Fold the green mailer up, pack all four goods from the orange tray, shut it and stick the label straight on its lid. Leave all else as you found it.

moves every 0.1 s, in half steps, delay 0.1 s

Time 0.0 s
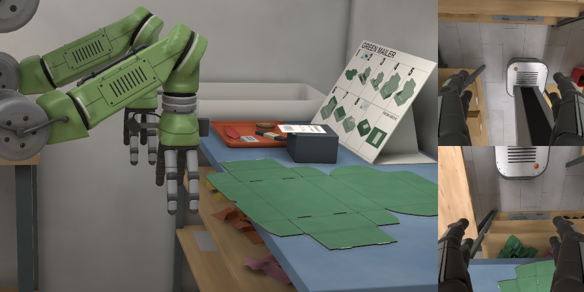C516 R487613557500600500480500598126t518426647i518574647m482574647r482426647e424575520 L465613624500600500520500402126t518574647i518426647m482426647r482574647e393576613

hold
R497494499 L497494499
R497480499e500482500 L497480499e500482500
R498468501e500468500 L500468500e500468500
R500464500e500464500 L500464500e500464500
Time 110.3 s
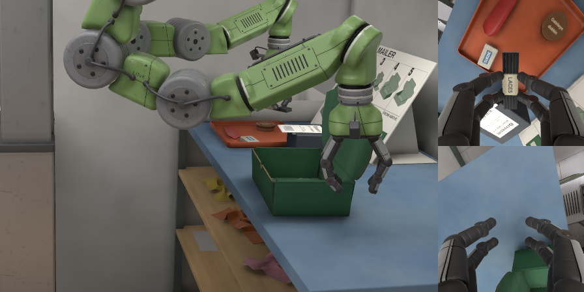C516 R567606560511599502402510518045t518470647i518531646m482531646r482470647e489572566 L547607730501600501566499575019t518516646i518481646m482482646r482517646e483563687

L489496392497474503500
L489500392497472503500t500481491i500529485m500531484r500472486
L489502390498472501500t500485494i500523490m500525489r500478491
L489500390498472501500t500490496i500517493m500519492r500484494
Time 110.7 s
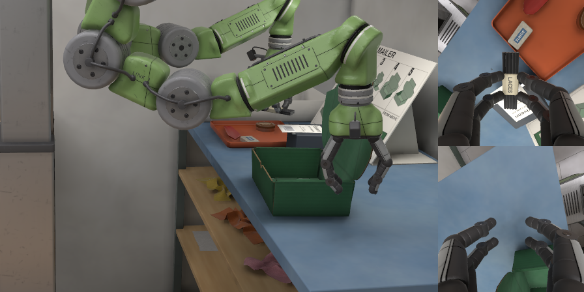C516 R567606560510599502402510518045t518470647i518531646m482531646r482470647e489572566 L545606708500600501552499586019t518516646i518482646m482482646r482517646e476566677

L492500389498472501500t500494498i500510496m500512495r500490497
L499500389498472501500t500495498i500509497m500511496r500491497
L505502389498472501500t500494498
L508500393498472501500t500493498i500510497e504500472
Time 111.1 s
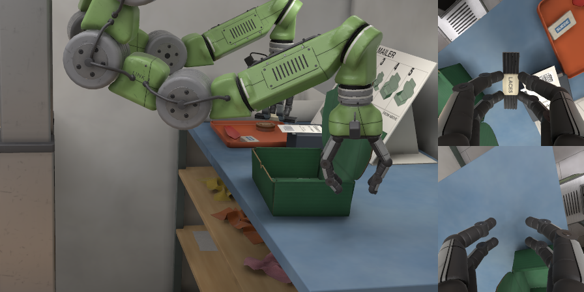C516 R567606560511599502402510518045t518470647i518531646m482531646r482470647e489572566 L545606685501600501534499594021t518518646i518481646m482481646r482518646e473569670

L510500392498474501500t500492497i500512496m500513495r500488496e508496472
L508500391498474501500t500491496i500513495m500514494r500487495e510496472
L508500393497472499500t500490496i500514495m500516494r500485495e514496471
L508498393497472499500t500490496i500515494r500485494e516494470
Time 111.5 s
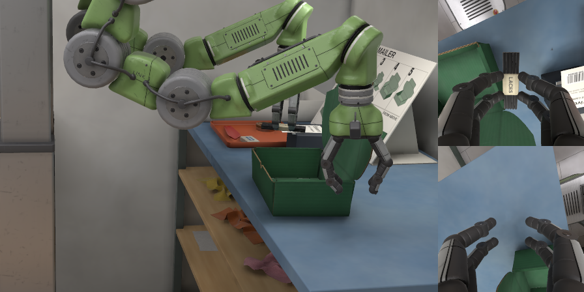C516 R567606560511599502402510518045t518470647i518531646m482531646r482470647e489572566 L547606663500600501515499599021t518518646i518481646m482482646r482518646e475568664

Re502502499 L508502393497474499500e518490469
L509506395498474501500e521492468
L509516396497478499500e523502466
L509532401497482499500i500514495m500516494
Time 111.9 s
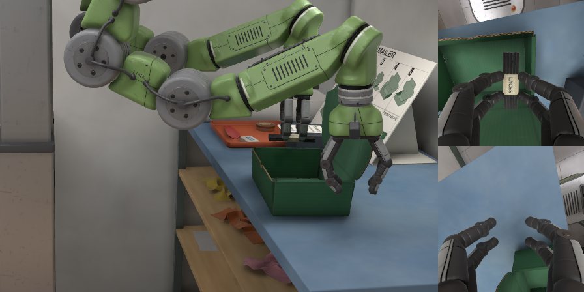C516 R567606560511599502402510518045t518470647i518531646m482531646r482470647e489572566 L550607641499600501496499600020t518518646i518481646m482482646r482518646e479567657

L506550425497488499500
L503564463
L500576494
L497578503t500491497i500512496m500514495r500487496
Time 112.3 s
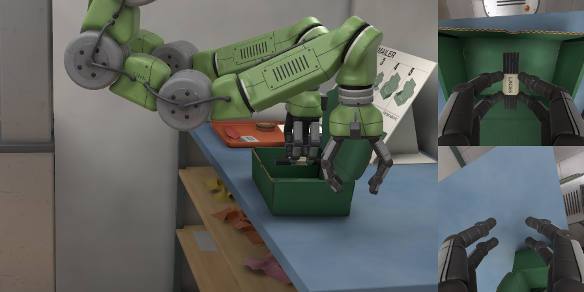C516 R567606560511599502402510518045t518470647i518531646m482531646r482470647e489572566 L551618628499600501489499599020t518517646i518481646m482482646r482518646e481574653

L497570505t500496499i500506498m500508497r500494498
L499554503
L499534503
hold
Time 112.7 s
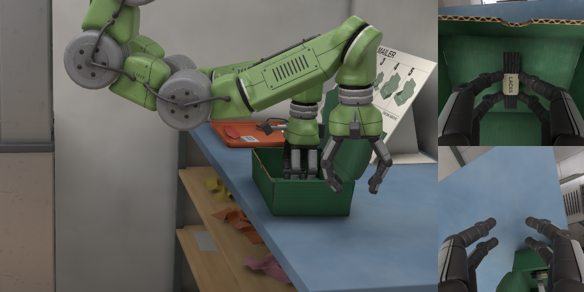C516 R567606560511599502402510518045t518470647i518531646m482531646r482470647e489572566 L551632628500600500489500599021t518518646i518481646m482482646r482519646e480580654

hold
hold
hold
Lt500497499i500503499m500504499r500496499
Lt500501500i500501500m500501500r500499500
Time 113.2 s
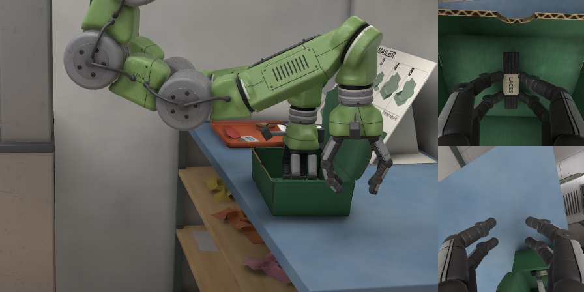C516 R567606560511599502402510518045t518470647i518531646m482531646r482470647e489572566 L551632628500600500489500599024t518520647i518480646m482481646r482520647e479581654

L498502501i500499500m500499500r500501500
Lt500502500i500498500m500498500r500502500
Lt500502500i500498500m500498500r500502500
Lt500503500i500497500m500497500r500503500
Lt500508500i500492500m500493500r500507500
Li500492501m500493500
Lt500505500i500495501
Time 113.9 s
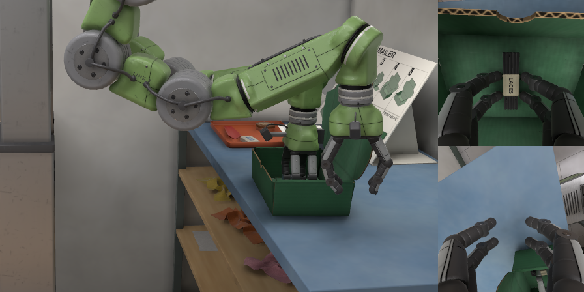C516 R567606560511599502402510518045t518470647i518531646m482531646r482470647e489572566 L551633628500600500489500599034t518525647i518475646m482476646r482525647e479581654

hold
L498486501
L498466501
L499446503
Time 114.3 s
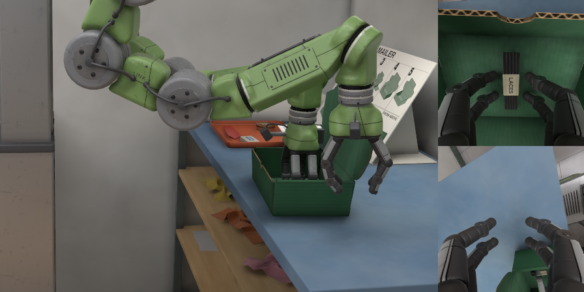C516 R567606560511599502402510518045t518470647i518531646m482531646r482470647e489572566 L551631628500600500489500599040t518528647i518472647m482472646r482528647e479580654

L496430501
L496422501
L498420501
L497430524501504502500
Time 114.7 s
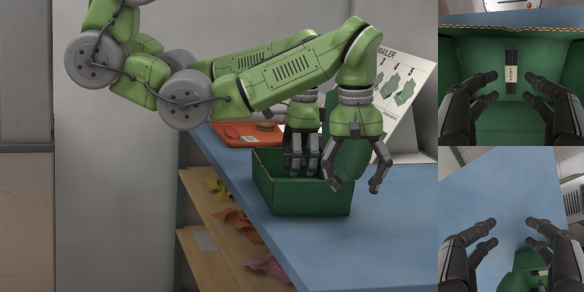C516 R567606560511599502402510518045t518470647i518531646m482531646r482470647e489572566 L551617628501600500489500599040t518528647i518472647m482472646r482528647e481573654

L492444561501508502500
L488464594500514500500
L485478607500520500500
Re502502499 L485490612501522502500e475478535
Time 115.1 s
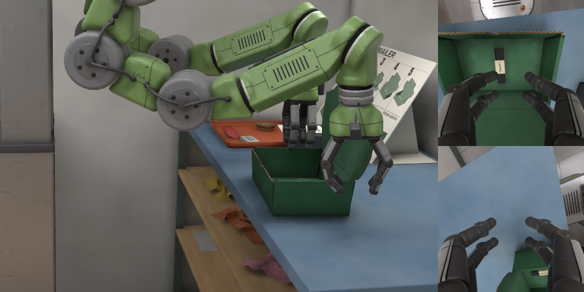C516 R567606560510599502402510518045t518470647i518531646m482531646r482470647e490572566 L550607641501600499496501600040t518528647i518472647m482472646r482528647e477567660

L487496613503522501500e481488533
L487500611502524499500
L487502611503524501500
L487500611503524501500e494500527
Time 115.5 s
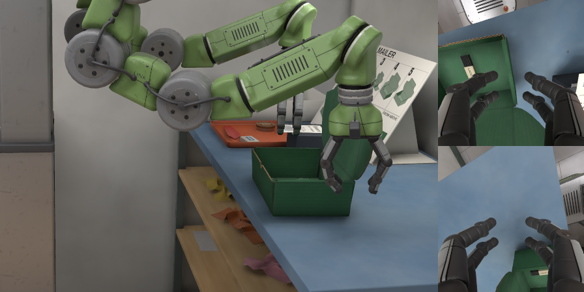C516 R567606560511599502402510518045t518470647i518531646m482531646r482470647e490573566 L547606664501600499513501599040t518528647i518472647m482472646r482528647e473565666

L487500611502522499500e500506527
Re498494501 L487500611502522499500e503508529
L489498612502524499500
L493500611503524501500
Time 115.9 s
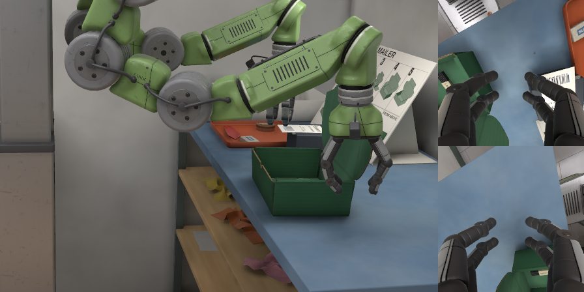C516 R567606560511599502402510518045t518470647i518531646m482531646r482470647e489572566 L545605687501600499529501596040t518528647i518472647m482472646r482528647e473566672

L497502610503522501500
L499500609502522499500
L501498611502524499500
L501498611502524499500
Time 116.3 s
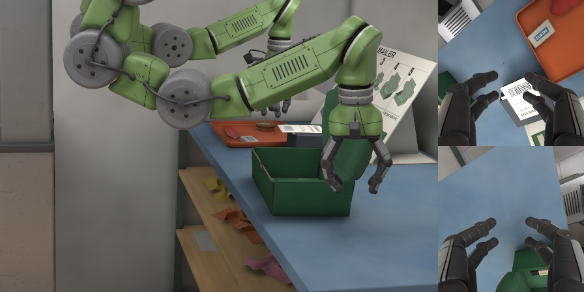C516 R567606560511599502402510518045t518470647i518531646m482531646r482470647e489572566 L544606710500600499545501590040t518528647i518472647m482472646r482528647e478563680

Re502502499 L501498611502522499500e528474550
L501500611502522499500
L503498610504522499500
L503500608503524497500
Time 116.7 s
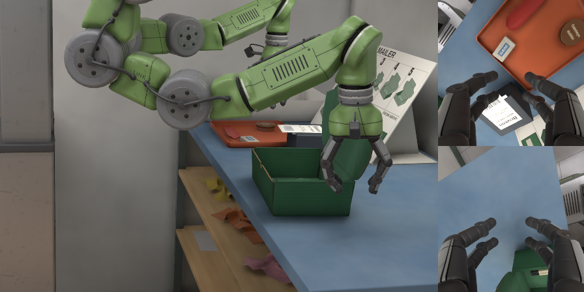C516 R567606560511599502402510518045t518470647i518531646m482531646r482470647e489572566 L545606733499600499559501581040t518528647i518472647m482472646r482528647e484558692

L502502606501524497500
L501516602502520499500
L502536594504516499500
L502556585503512497500
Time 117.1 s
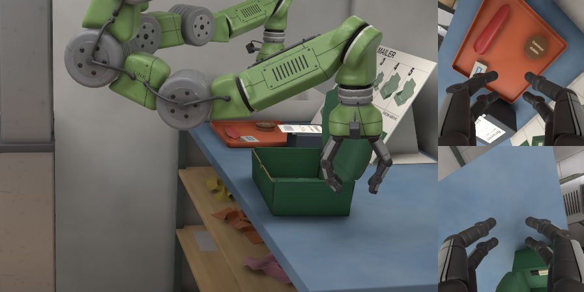C516 R567606560511599502402510518045t518470647i518531646m482531646r482470647e489572566 L545608755499600499571502571040t518528647i518472647m482472646r482528647e490554705

L502568579503510497500
L502558560503508497500
L501530529
hold
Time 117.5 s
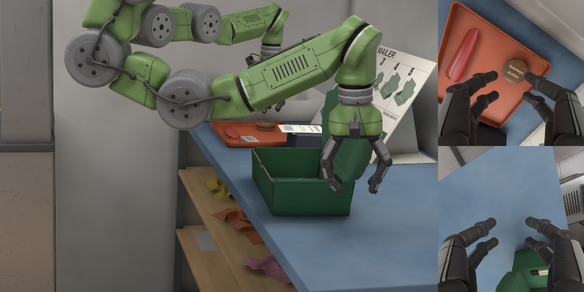C516 R567606560511599502402510518045t518470647i518531646m482531646r482470647e489572566 L545621770499600499576501565040t518528647i518472647m482472646r482528647e493554714

hold
hold
L499500496500500500500
L499502498t500503500i500497500m500497500r500503500
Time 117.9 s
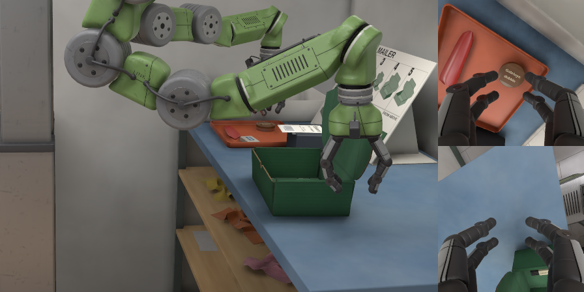C516 R567606560511599502402510518045t518470647i518531646m482531646r482470647e489572566 L545621770500600500575500566040t518528647i518472647m482472646r482528647e492555713

L501512497t500508500i500492500m500491500r500508500
L501522496t500512500i500488500m500487500r500512500
L501532496
L499538496
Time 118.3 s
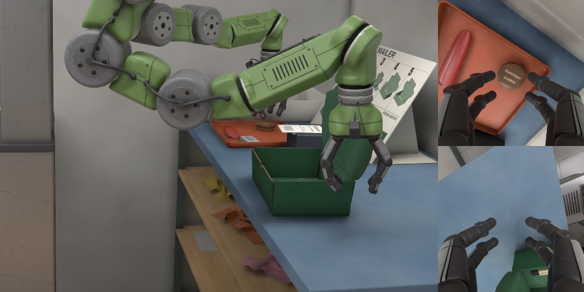C516 R567606560511599502402510518045t518470647i518531646m482531646r482470647e489572566 L546624769500600500576500566057t518537647i518464647m482463646r482536647e493556713

L499538496i500497500r500503500
L497534499
L499520498
L497506499
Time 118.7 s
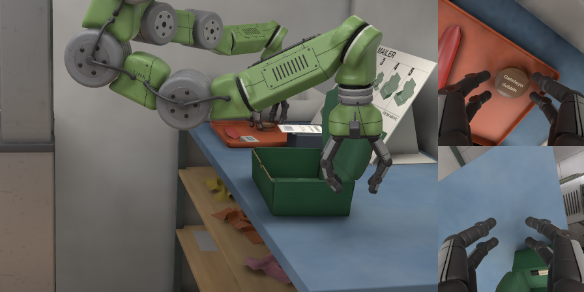C516 R567606560511599502402510518045t518470647i518531646m482531646r482470647e489572566 L546632769500600500575500566065t518541647i518460647m482459646r482540647e493559714

hold
hold
hold
hold
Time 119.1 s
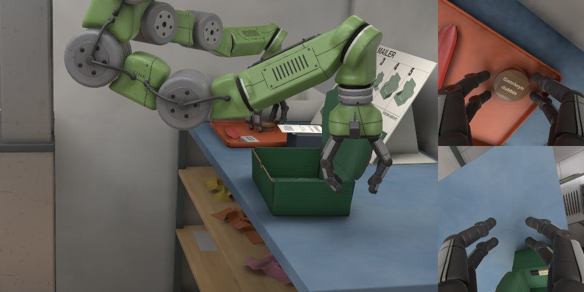C516 R567606560511599502402510518045t518470647i518531646m482531646r482470647e489572566 L546633769500600500575500566065t518541647i518460647m482459646r482540647e493559714

L499498496
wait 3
Lt500494500i500506500m500506500r500494500
Lt500489500i500511500m500511500r500489500
Lt500488500i500512500m500512500r500488500
Lt500496500i500503500m500503500r500497500
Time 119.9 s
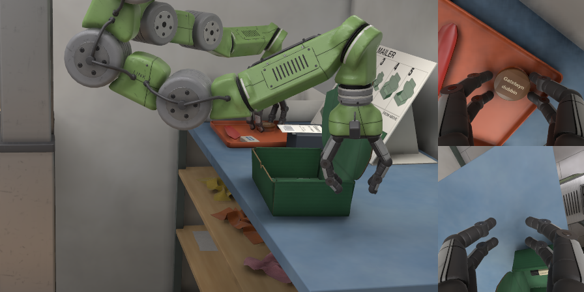C516 R567606560511599502402510518045t518470647i518531646m482531646r482470647e489572566 L546633769500600500575500566048t518532647i518467647m482467646r482532647e493559714

Lt500491497i500515496m500514497r500486496
Lt500478492i500533488m500530489r500470488
Lt500466486i500547477m500544479r500456478
Lt500467486i500547477r500460480
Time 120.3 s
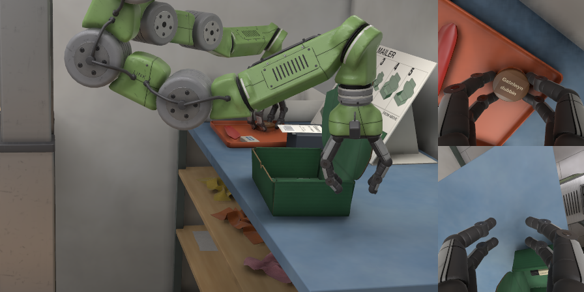C516 R567606560511599502402510518045t518470647i518531646m482531646r482470647e489572566 L546633769500600500575500566043t518529646i518470646m482475645r482525645e493559714

Li500546477m500538481r500461481
hold
L497486497t500469487r500462482
L497464497
L497436499
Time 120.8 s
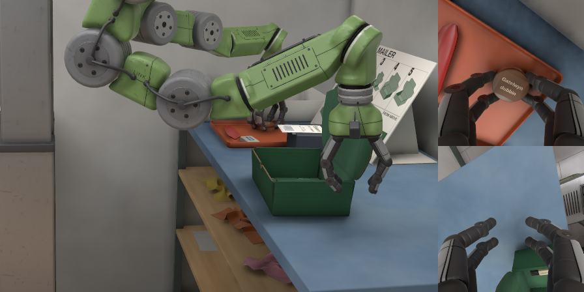C516 R567606560511599502402510518045t518470647i518531646m482531646r482470647e489572566 L546631769500600500575500566043t519529645i518470646m482475645r482524644e493559713

L499410498i500546478m500535483r500464483
L497418497t498470488i500544479m500533484r500467484
L497454497t498471488i500543480m500532485r500468485
L497488499t498471489m500531486
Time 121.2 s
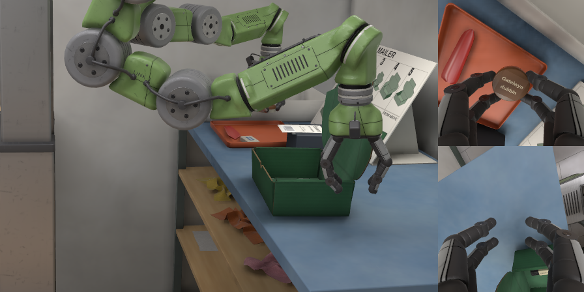C516 R567606560511599502402510518045t518470647i518531646m482531646r482470647e489572566 L546616769501600500575499566043t520529645i518469646m482477644r482522644e492554713

L500498500t498472489i501542481r501469486
Li501542481m501530486r501469486
L497482476500502500500i501542481r501470486
L495458439500504500500i501542481m501530487r501470486
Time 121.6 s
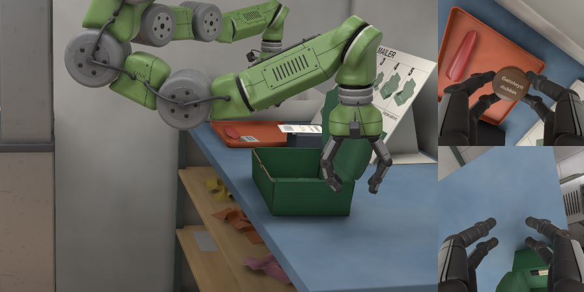C516 R567606560511599502402510518045t518470647i518531646m482531646r482470647e489572566 L546616769500600500576500566043t520529645i518469646m482477644r482523644e492554712

L495446405500508500500i501542481m501530487r501470486
L495452390500510500500
L493468385501512502500
L494486382499512503500i501542481m501530487r501470486
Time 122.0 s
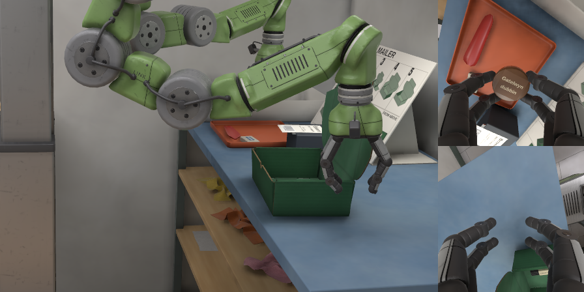C516 R567606560511599502402510518045t518470647i518531646m482531646r482470647e489572566 L545606750501600501579498561043t520529645i518469646m482477644r482523644e486556698

L496498382497514503500i501542481m501530487r501470486
L494502382496514501500i501542481m501530487r501470486
L494500380498514501500i502542481m502530487r502470486
L493500378498514501500i502542481m502530487r502470486e472522446
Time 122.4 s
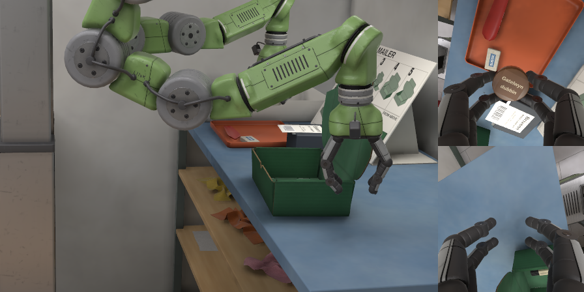C516 R567606560510599502402510518045t518470647i518531646m482531646r482470647e489572566 L545606726501600501584499553043t520529645i518469646m482477644r482523644e479560684

L493500378499514503500i502542481m502530487r502470486e476524451
Re502500499 L493500378499514503500i502542481m502530487r502470486e478526457
L498498379498514501500i502542481m502530487r502470486
L500500380496514501500i502542481m502530487r502470486
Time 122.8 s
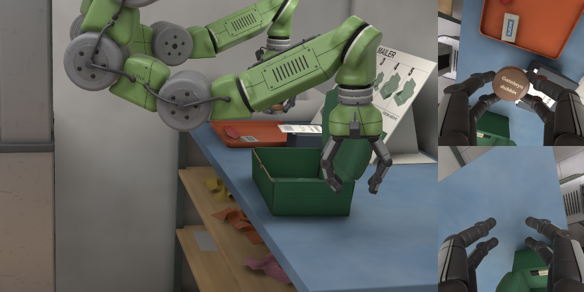C516 R567606560511599502402510518045t518470647i518531646m482531646r482470647e490572566 L544606702500600501589499545043t520529645i518469646m482477644r482522644e474565674

L502500380496516501500i502542481m502530487r502470486
L507500381498516501500i502542481m502530487r502470486
L508500380498514501500i502542481m502530487r502470486
L511500381498514501500i502542481m502530487r502470487
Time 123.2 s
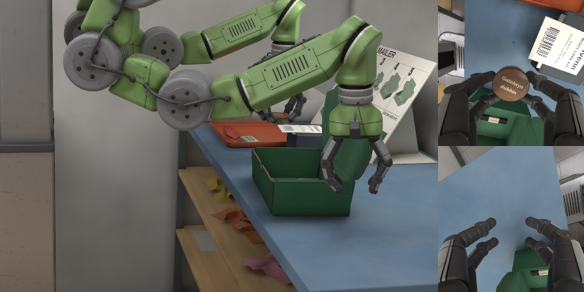C516 R567606560511599502402510518045t518470647i518531646m482531646r482470647e490572566 L546606677500600501594499535043t520529645i518469646m482477644r482522644e472566668

L512498383498514501500i502542481m503530487r503470487
L509498382498514501500t497472489i503542481m503530487r503470487
L509498382497514499500i503542481m503530487r503470487
L509500382497514499500i503542481m503530487r503470487
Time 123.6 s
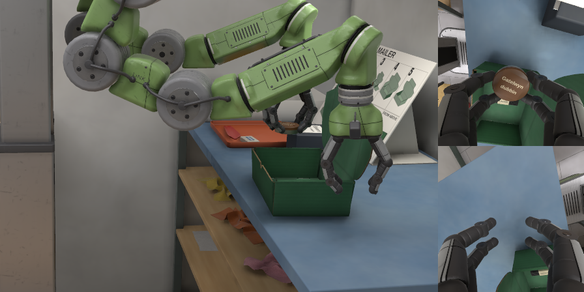C516 R567606560511599502402510518045t518470647i518531646m482531646r482470647e489572566 L548606653500600501597500525044t520529645i518469646m482477644r482522645e476566661

L512500383497514499500i503542480m503530487r503470486e527490460
L510504384498514501500i503542480m503530487r503469486e527486458
L510516386497512499500t498471489i503543480m503530487r503469486
L508534393497510499500i503543480m503531487r503469486
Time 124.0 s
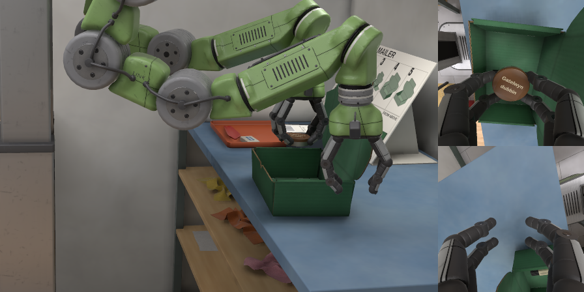C516 R567606560511599502402510518045t518470647i518531646m482531646r482470647e489572566 L551607629499600501599501516044t519529645i518469646m482477644r482522644e482565652

L508550418497508499500i503543480m503531487r503469486
L502566460i503543480m503530487r503469486
L500576492i503542480m503530487r503470486
L497580503i503542481m503530487r503470487
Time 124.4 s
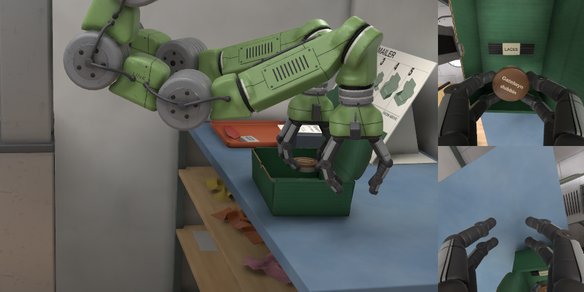C516 R568606560511599502402510518045t518470647i518531646m482531646r482470647e489572566 L553618615499600501599501511044t520529646i518469646m482477644r482522644e485572648

L497570503i503542481m504530487r504470487
L499556503499500498500t498472489i503542481m504530487r504470487
L499534503i503542481m504530487r504470487
L499514503i504542480m504529487r504470487
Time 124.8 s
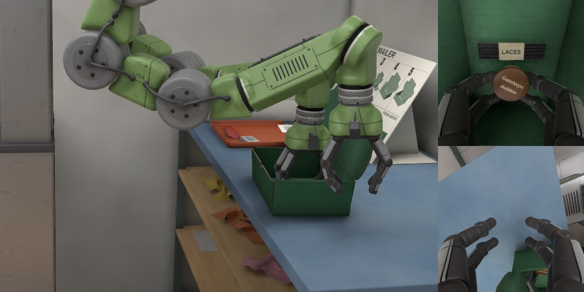C516 R567606560511599502402510518045t518470647i518531646m482531646r482470647e489572566 L553632615499600500599501511044t520529646i518469646m482477644r482522645e484577648

Li504542480m504530487r504470487
Lt498471489i504542480m504530487r504470487
Li504542480m504530487r504470487
Li504542480m504530487r504470487
